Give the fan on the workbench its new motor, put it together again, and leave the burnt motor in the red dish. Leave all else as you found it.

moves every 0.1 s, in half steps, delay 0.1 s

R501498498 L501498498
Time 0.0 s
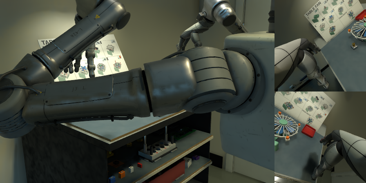C514 R555540545500600500436500577104t509490633i525612635m507613635r489613631e637542554 L460538467500600500564500423104t509510633i525388635m506387635r489387631e437541388

hold
R501500498
Re501500498 L501500498e501500498
hold
Re504498498 Le502498497
Re505498496 Le501498496
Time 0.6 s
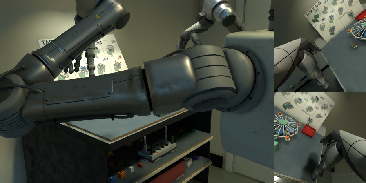C514 R555540545500600500436500577104t509490633i525612635m507613635r489613631e637542554 L460538467500600500564500423104t509510633i525388635m506387635r489387631e437541387

Re505496496 Le502496494
Re505496496 Le502496494
Re506496495 Le503496492
Re508494493 Le505494491
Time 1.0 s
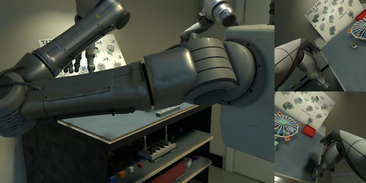C514 R555540545500600500436500577104t509490633i525612635m507613635r489613631e638541553 L460538467500600500564500423104t509510633i525388635m506387635r489387631e438540386

Re509492495 Le505492491
Re511494493 Le506494489
R501500498e511492493 Le506492489
Re512490491 Le507490488
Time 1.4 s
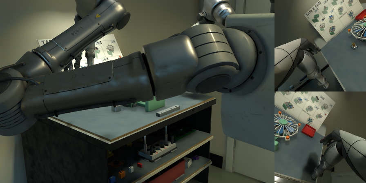C514 R555540545500600500436500577104t509490633i525612635m507613635r489613631e640539552 L460538467500600500564500423104t509510633i525388635m506387635r489387631e438538384

Re510494490 Le507492488
Re497512485 Le511500493
Re483532479 Le518518503
Re481534475 Le526534515
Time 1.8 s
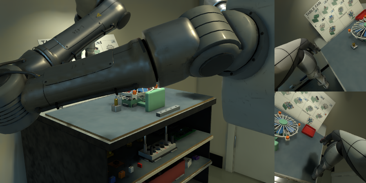C514 R555540545500600500436500577104t509490633i525612635m507613635r489613631e642538549 L460538466500600500564500423104t509510633i525388635m506387635r489387631e440536381

Re491518475 Le527532514
Re503500480 Le525516504
Re513488483 L504500498e519498492
Re516484482 Le515486484
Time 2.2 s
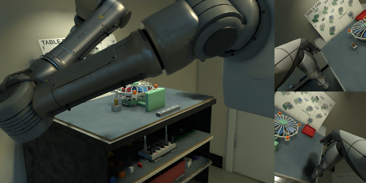C514 R555540545500600500436500577104t509490633i525612635m507613635r489613631e640542544 L460538467500600500564500423104t509510633i525388635m506387635r489387631e445541383

Re518482483 Le513482480
Re518482483 Le513482480
Re516482482 Le515482481
Re516480482 Le515480481
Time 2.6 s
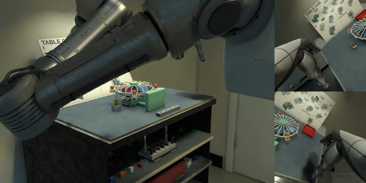C514 R555540545500600500436500577104t509490633i525612635m507613635r489613631e644538541 L461539467500600500564500423104t509510633i525388635m506387635r489387631e448538379

Re516480482 Le516480479
Re516480482 Le515480481
Re515480481 Le516480482
Re515478481 Le516480482
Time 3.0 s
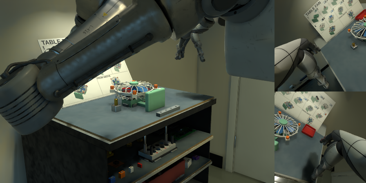C514 R555540545500600500436500577104t509490633i525612635m507613635r489613631e647534537 L461539467500600500564500423104t509510633i525388635m506387635r489387631e452533375

Re515476481 Le516478482
Re515476481 Le516476482
Re512476481 Le516476482
Re512476481 Le517476485
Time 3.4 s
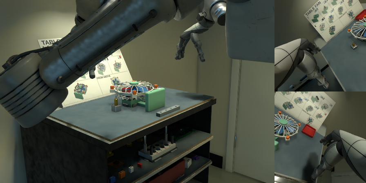C514 R555540545500600500436500577104t509490633i525612635m507613635r489613631e651529533 L461539467500600500564500423104t509510633i525388635m506387635r489387631e455528371

Re512476481 Le517476485
Re511478483 L500498497e515478487
Re508480486 Le513482490
R501498498e506482489 Le511484493
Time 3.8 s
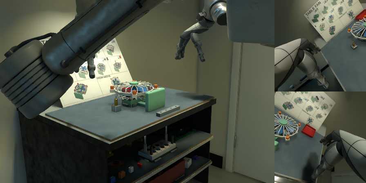C514 R555540545500600500436500577104t509490633i525612635m507613635r489613631e653524529 L460539466500600500564500423104t509510633i525388635m506387635r489387631e458523367

R501496498e505484491 Le509484495
Re505486491 Le509486495
Re503488492 Le508488496
Re502490494 L501496498e505488496
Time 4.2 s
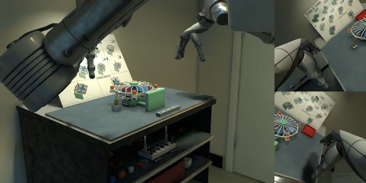C514 R555540545500600500436500577104t509490633i525612635m507613635r489613631e655520526 L460539466500600500564500423104t509510633i525388635m506387635r489387631e461520365

R501496498 Le504490498
hold
hold
Re500496497 Le502496501
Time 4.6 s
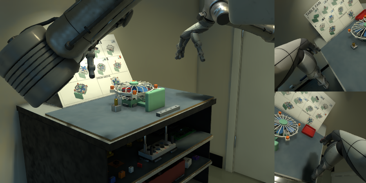C514 R555540545500600500436500577104t509490633i525612635m507613635r489613631e655518525 L460538467500600500564500423104t509510633i525388635m506387635r489387631e462518364

hold
hold
hold
hold
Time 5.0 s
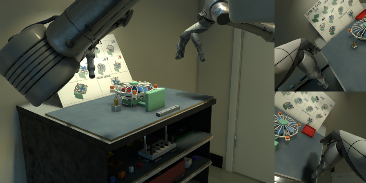C514 R555540545500600500436500577104t509490633i525612635m507613635r489613631e656518525 L460539466500600500564500423104t509510633i525388635m506387635r489387631e462518364

Le486484499
L503496500e458444493
Le437410490
Le435394493
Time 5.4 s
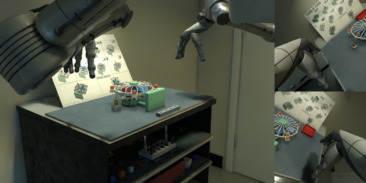C514 R555540545500600500436500577104t509490633i525612635m507613635r489613631e656518525 L461538467500600500564500423104t509510633i525388635m506387635r489387631e458513363

Le441394498
Le448394505
Le456398511
Le465404516
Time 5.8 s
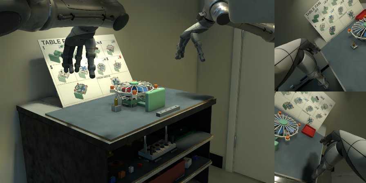C514 R555540545500600500436500577104t509490633i525612635m507613635r489613631e656518525 L461538467499600500564500423104t509510633i525388635m506387635r489387631e446491363

Le471410521
L500498497e476412524
Le480418525
Le485422529
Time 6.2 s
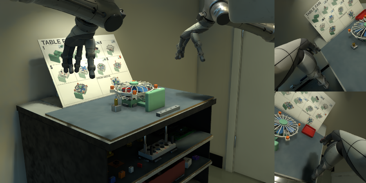C514 R555540545500600500436500577104t509490633i525612635m507613635r489613631e656518525 L460539466500600500564500423104t509510633i525388635m506387635r489387631e439471367

Le489428534
Le490428535
Le493428538
Le498432542
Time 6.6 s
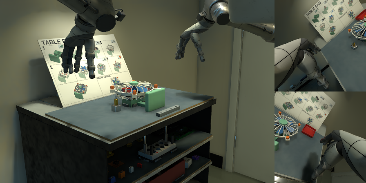C514 R555540545500600500436500577104t509490633i525612635m507613635r489613631e656518525 L460539467500600500564500423104t509510633i525388635m506387635r489387631e437456373

Le500430546
Le503434548
Le506434550
Le506454538
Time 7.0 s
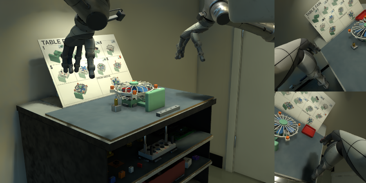C514 R555540545500600500436500577104t509490633i525612635m507613635r489613631e656518525 L460538467500600500564500423104t509510633i525388635m506387635r489387631e437441382

hold
hold
hold
hold
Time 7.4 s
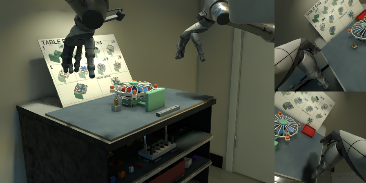C514 R555540545500600500436500577104t509490633i525612635m507613635r489613631e656518525 L460538467500600500564500423104t509510633i525388635m506387635r489387631e438435386

Re501490508
Re512452534
R501498498e519414557
Re515398565
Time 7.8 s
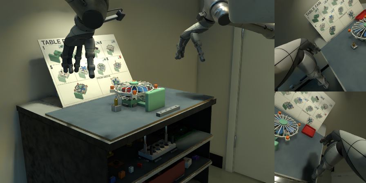C514 R555540545500600500436500577104t509490633i525612635m507613635r489613631e657514528 L460538467500600500564500423104t509510633i525388635m506387635r489387631e438435386

Re509396560
Re501396554
Re495398546
Re489404540
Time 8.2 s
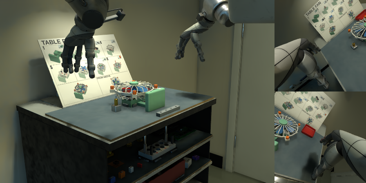C514 R555540545500600501436500577104t509490633i525612635m507613635r489613631e659492540 L460538467500600500564500423104t509510633i525388635m506387635r489387631e438435386

Re483408535
Re480414530
Re476420524
Re473420522
